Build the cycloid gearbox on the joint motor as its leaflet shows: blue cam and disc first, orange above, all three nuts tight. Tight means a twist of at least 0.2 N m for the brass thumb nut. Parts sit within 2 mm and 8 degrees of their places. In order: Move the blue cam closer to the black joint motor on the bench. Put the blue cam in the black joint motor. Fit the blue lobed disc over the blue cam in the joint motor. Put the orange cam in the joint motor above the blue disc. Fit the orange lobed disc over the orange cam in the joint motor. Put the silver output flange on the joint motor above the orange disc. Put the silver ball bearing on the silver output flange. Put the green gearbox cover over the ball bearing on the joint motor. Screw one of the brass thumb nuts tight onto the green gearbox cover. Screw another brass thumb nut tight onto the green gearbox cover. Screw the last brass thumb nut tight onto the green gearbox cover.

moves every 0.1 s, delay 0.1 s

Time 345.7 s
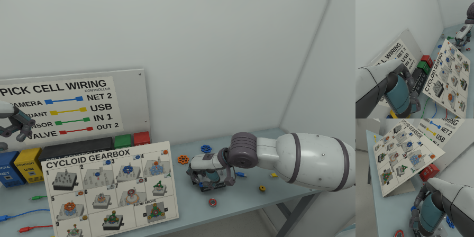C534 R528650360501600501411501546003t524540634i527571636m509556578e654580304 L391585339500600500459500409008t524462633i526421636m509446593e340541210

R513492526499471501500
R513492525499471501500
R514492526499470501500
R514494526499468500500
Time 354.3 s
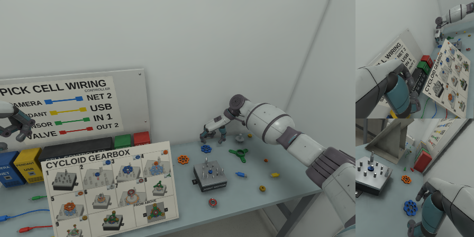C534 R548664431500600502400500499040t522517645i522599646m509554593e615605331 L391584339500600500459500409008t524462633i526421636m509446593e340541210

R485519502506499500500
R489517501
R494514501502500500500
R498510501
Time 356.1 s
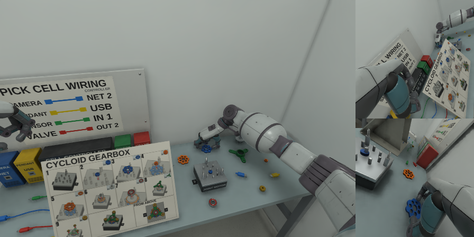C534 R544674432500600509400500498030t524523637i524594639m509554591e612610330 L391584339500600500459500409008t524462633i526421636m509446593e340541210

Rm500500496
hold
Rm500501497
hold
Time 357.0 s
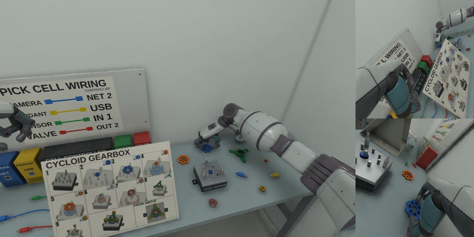C534 R544670432500600509400501500030t524523638i524592639m509554585e615607330 L391584339500600500459500409008t524462633i526421636m509446593e340541210

R500450481500519501500t500504498i500496498m500501497
R499452464500523501500i501496498m500500497
R497463448500525501500t501505498i501495498m500500497
R495476440500525501500m500501497
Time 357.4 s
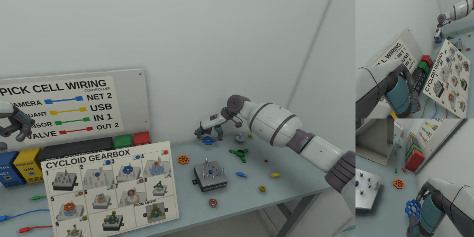C534 R543651423503600508404501528030t523523637i524592638m509555582e634597320 L391584339500600500459500409008t524462633i526421636m509446593e340541210

R495487435500525501500
R495491434500524501500m500501498
R495496435499523501500
R495503438499522501500
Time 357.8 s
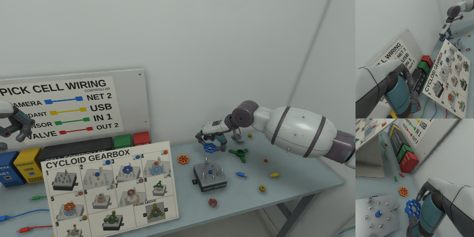C534 R542645397506599508419500559031t524523637i524593638m509556579e651581307 L391584339500600500459500409008t524462633i526421636m509446593e340541210

R497512455499518501500
R499519474499513501500
R500521491499507501500
R500518499
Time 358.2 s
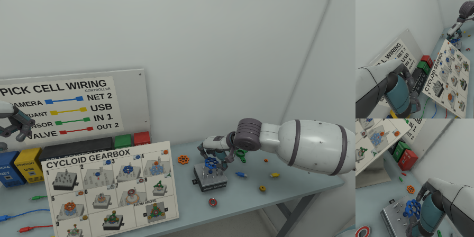C534 R541650380506600506435499576031t524523637i524593638m509556579e655579304 L391584339500600500459500409008t524462633i526421636m509446593e340541210

R500513502
R499508501
R499504500
hold
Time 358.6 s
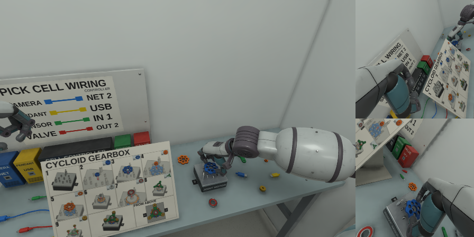C534 R540655380506600506436500577031t524523637i524593638m509556579e654582303 L391584339500600500459500409008t524462633i526421636m509446593e340541210

hold
hold
R501501501499497500500
R501502502498495501500
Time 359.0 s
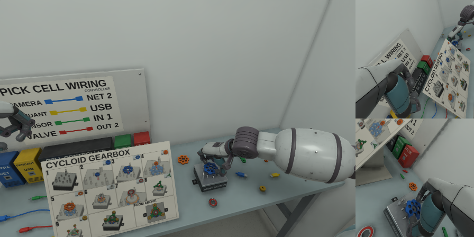C534 R540655380506600505435500576031t524523637i524593638m509556579e654581303 L391584339500600500459500409008t524462633i526421636m509446593e340541210

R501502503498495502500
R501502502499496502500
hold
hold
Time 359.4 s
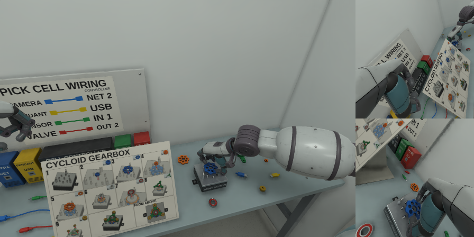C534 R541656381504600504430500572031t524523637i524593638m509556579e654580303 L391584339500600500459500409008t524462633i526421636m509446593e340541210

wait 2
R499500499499500500500
R499502499
R500504500
R501506501
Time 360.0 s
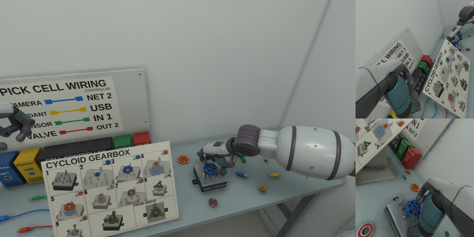C534 R540656381504600503430500572031t524523637i524593638m509556579e654581303 L391584339500600500459500409008t524462633i526421636m509446593e340541210

R500506501
R500506500
R500506500
R500506500
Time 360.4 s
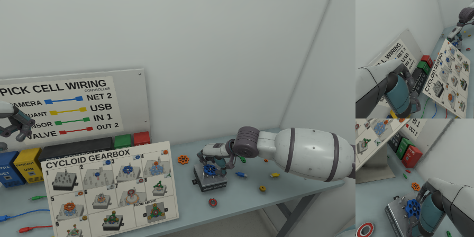C534 R541658381504600503430500572028t524525636i525590637m509556579e654582303 L391584339500600500459500409008t524462633i526421636m509446593e340541210

R500506500t500498497i500503498m500498514
R500500500t500496499
Rt500497498i500505499m500498510
Rm500500503
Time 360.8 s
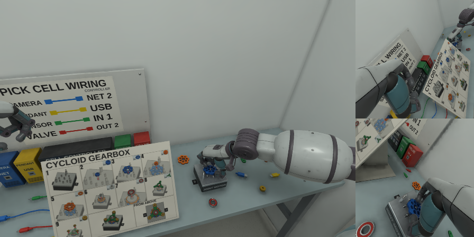C534 R541660381504600503430500572027t524525634i525591635m509553591e654582303 L391584339500600500459500409008t524462633i526421636m509446593e340541210

Ri500501500m499501502
hold
Ri500499500m499502502
R500497501m500501502
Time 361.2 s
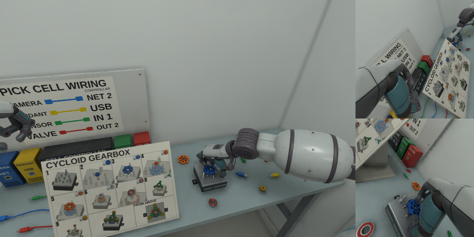C534 R541659381504600503430500572029t524524633i525592635m508554593e654582303 L391584339500600500459500409008t524462633i526421636m509446593e340541210

R500492501
R500485501500499500500
R500481500499496500500m500500499
R500479501499490501500
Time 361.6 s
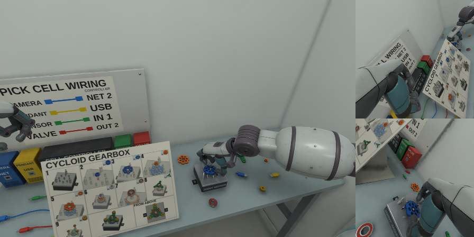C534 R541654381504600503429500570029t524524633i525592635m508555594e654579304 L391584339500600500459500409008t524462633i526421636m509446593e340541210

R500481502498483502500
R499484503498481502500
R498487503498483502500
R498490501498487502500
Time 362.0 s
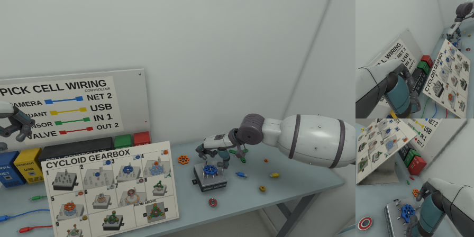C534 R540647382501600502414500552029t524524633i525592635m508555593e654574305 L391584339500600500459500409008t524462633i526421636m509446593e340541210

R499493501498491501500
R499496501498495500500
R500499501499498500500
hold
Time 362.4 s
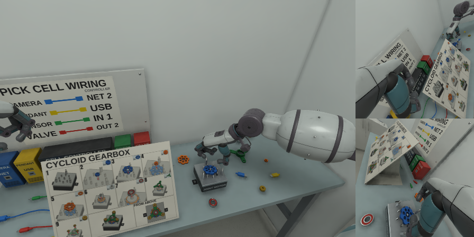C534 R540645382500600500410500544029t524524633i525592635m508555593e654575306 L391584339500600500459500409008t524462633i526421636m509446593e340541210

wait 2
Rt500499503i500502504m500499502
Rt500492512i500512514m499501517
Rt500480519i502529518m499522545
Rt499470516i506535512m500560556
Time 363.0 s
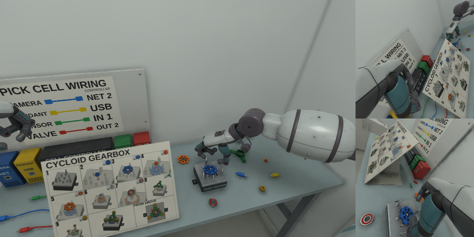C534 R540645382500600500410500544037t524520641i524600645m508554604e654575306 L391584339500600500459500409008t524462633i526421636m509446593e340541210

Rt498471507i507524504m502570541
Ri507508501m502555516
Rt498492498m501524501
Rt499497499i502500500m500508499
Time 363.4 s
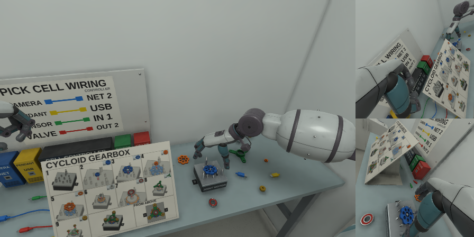C534 R540645382500600500410500544119t523488653i532630654m509626655e654575306 L391584339500600500459500409008t524462633i526421636m509446593e340541210

Rm500503500
Ri500501500
hold
hold
R500500499t500508502i500493501m500497500
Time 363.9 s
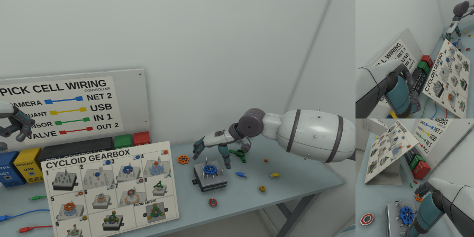C534 R540645382500600500410500544119t522486652i533630654m509631655e654575306 L391584339500600500459500409008t524462633i526421636m509446593e340541210

R501500498t500511502i500490501m500493500
R501500498t500514501i500488501m500490500
R501500499t499512500i500490500m500489500
Rt499509500i500490500m500489500
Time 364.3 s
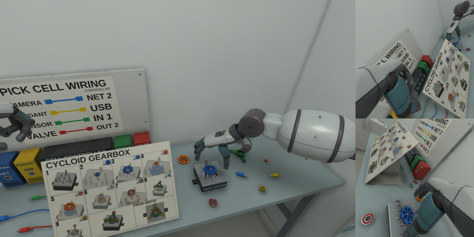C534 R540645382500600500410500544097t522501654i533616655m509621655e654574306 L391584339500600500459500409008t524462633i526421636m509446593e340541210

Rt500509500i500489500m500489500
R500501500t500510500i500489500m500489500
R500502500t500511500i500489500m500489500
R500502500t500510500i500489500m500489500
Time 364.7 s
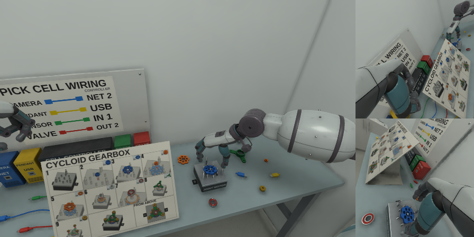C534 R540646382500600500410500544072t521512654i533603655m509607655e654574306 L391584339500600500459500409008t524462633i526421636m509446593e340541210

R501503500t500509500i500489500m500489500
R501503500t500508500i500489500m500489500
R500504500t500508500i500489500m500489500
R500505499t500509500i500489500m500489500
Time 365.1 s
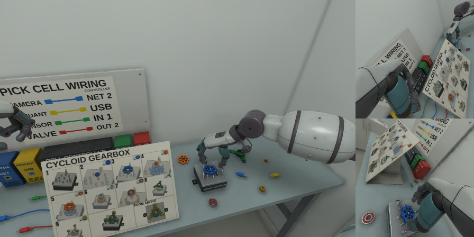C534 R540647382500600500410500544048t521523654i533589655m509593655e654575306 L391584339500600500459500409008t524462633i526421636m509446593e340541210

R500505499t500510500i500489500m500489500
R500505500t500511500i500494500m500489500
R500505500t500510500i500495500m500494500
R500506500t500505500m500495500
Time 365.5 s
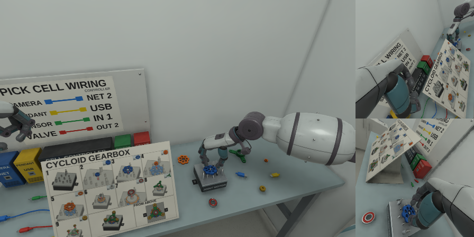C534 R540649382500600500410500544025t521535654i533579655m509580655e654576306 L391584339500600500459500409008t524462633i526421636m509446593e340541210

R501506501m500499500
Rt500505499i500497499m500496499
Rt500502500i500500499m500499500
R500500500
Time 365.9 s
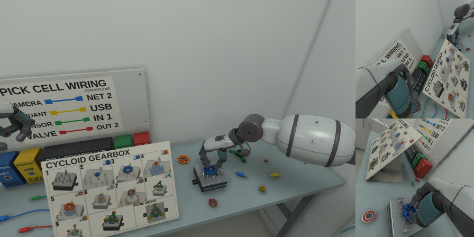C534 R540651382500600500410500544017t522539653i533576654m509577654e654577305 L391584339500600500459500409008t524462633i526421636m509446593e340541210

Ri500501500
hold
R499502500
R498503499
R498505500
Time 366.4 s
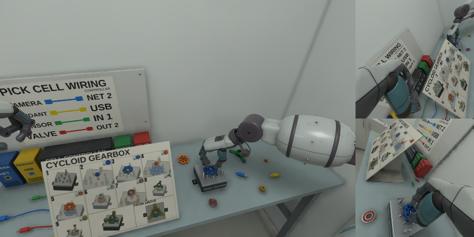C534 R540652382500600500410500544018t521538654i533577654m509577655e654577305 L391584339500600500459500409008t524462633i526421636m509446593e340541210

R499505500
R500505500
R500504500
R500503500
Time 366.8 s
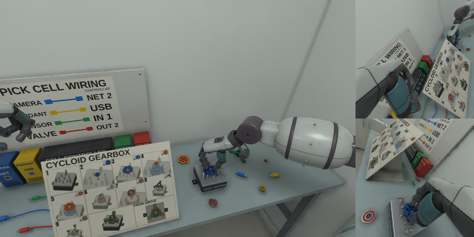C534 R540653382500600500410500544018t521538654i533577654m509577655e653579305 L391584339500600500459500409008t524462633i526421636m509446593e340541210

R500503500
R500503500
R500503500
R500503500
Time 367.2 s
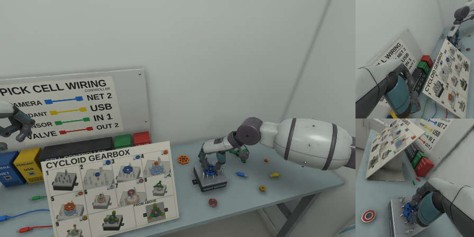C534 R540655382500600500410500544018t521538654i533577654m509577655e653579305 L391584339500600500459500409008t524462633i526421636m509446593e340541210

R500500500
Rt500500499
R500500500
hold
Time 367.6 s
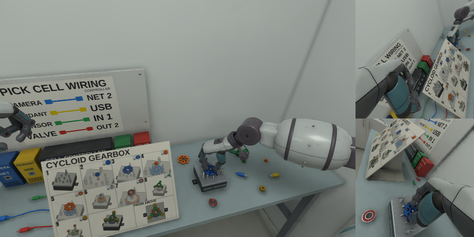C534 R540655382500600500410500544018t521539653i533577654m509577655e653579305 L391584339500600500459500409008t524462633i526421636m509446593e340541210

hold
hold
hold
hold
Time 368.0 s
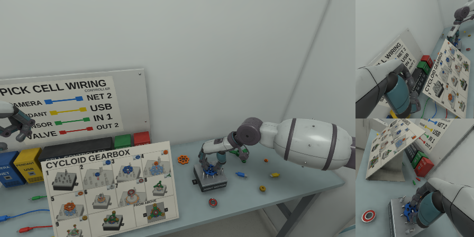C534 R540654382500600500410500544018t521539653i533577654m509577655e653579305 L391584339500600500459500409008t524462633i526421636m509446593e340541210

R500501500
R500502500
hold
R501502500500497500500t500499500i500501500
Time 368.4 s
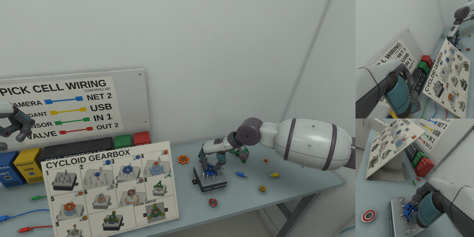C534 R540655382500600500410500544018t521538653i533577654m509577655e653579306 L391584339500600500459500409008t524462633i526421636m509446593e340541210

R502502500500494500500t500503500i500499500m500498499
R502502500500492500500t500506499i500498500m500496499
R502501500500492500500t501510498i500496499m500495498
R501501500500491500500t500507498m500497499
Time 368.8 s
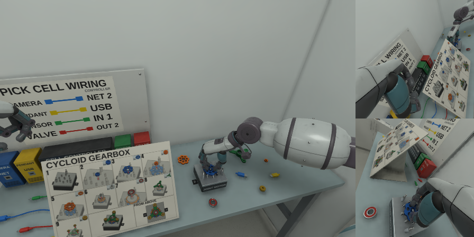C534 R540655382500600500406500535011t522544652i533575654m509574654e653580306 L391584339500600500459500409008t524462633i526421636m509446593e340541210

R501501500500491500500t500502500m500500499
R501501500500492500500t499497501i500501501m500502501
R501501499500492500500t499496501
R501501499499492500500t500495501i500502501m500502501
